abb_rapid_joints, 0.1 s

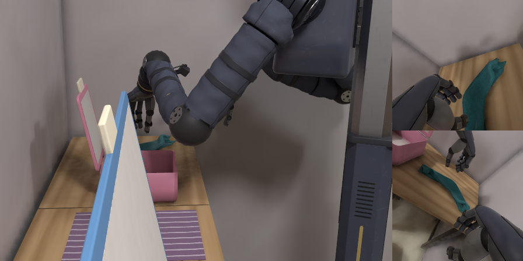R joints -19 24 -11 137 15 -75 6, 348 -179 84, 0 -1 -100, 94 35 -1, 38, tips 15 20 124, 21 73 125, 4 73 125, -12 74 121, -28 76 109. L joints 31 16 -49 101 23 -74 19, 515 3 98, 0 1 -100, -83 56 1, 33, tips 15 -23 124, 21 -70 125, 4 -71 126, -12 -72 121, -28 -74 109. Torso joints 737. Base. Camera -138 1306 510, 34 -90 -28, -94 -35 1
T_ROB_R: MoveAbsJ [-19.1,24.1,-11.4,137.1,15.5,-74.8,5.8], vmax, fine, tool0;
T_ROB_R: g_MoveTo 37.9;
T_ROB_R: Set_thumb [14.9,20.3,124.4];
T_ROB_R: Set_index [20.8,73.4,125.1];
T_ROB_R: Set_middle [3.9,73.0,125.3];
T_ROB_R: Set_ring [-12.3,73.7,121.5];
T_ROB_R: Set_little [-27.8,75.8,108.9];
T_ROB_L: MoveAbsJ [31.4,16.4,-48.5,101.0,23.2,-74.1,18.7], vmax, fine, tool0;
T_ROB_L: g_MoveTo 32.9;
T_ROB_L: Set_thumb [15.1,-22.9,124.2];
T_ROB_L: Set_index [20.9,-70.5,125.0];
T_ROB_L: Set_middle [4.0,-71.1,125.5];
T_ROB_L: Set_ring [-12.1,-71.5,121.5];
T_ROB_L: Set_little [-27.6,-73.7,108.9];
Set_torso [737.1];
Set_base [0.0,0.0,0.0];

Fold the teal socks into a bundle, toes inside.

T_ROB_R: g_MoveTo 38.1;
T_ROB_R: Set_middle [3.8,73.6,125.2];
T_ROB_R: Set_ring [-12.3,73.7,121.4];
T_ROB_R: Set_little [-27.7,75.9,108.9];
T_ROB_L: MoveAbsJ [33.7,16.4,-49.6,97.9,30.0,-70.4,10.4], vmax, fine, tool0;
T_ROB_L: Set_thumb [15.1,-22.5,124.2];
T_ROB_L: Set_index [20.9,-70.2,125.5];
T_ROB_L: Set_middle [4.0,-71.0,125.5];
T_ROB_L: Set_little [-27.6,-73.6,108.9];
Set_base [0.1,0.0,0.0];
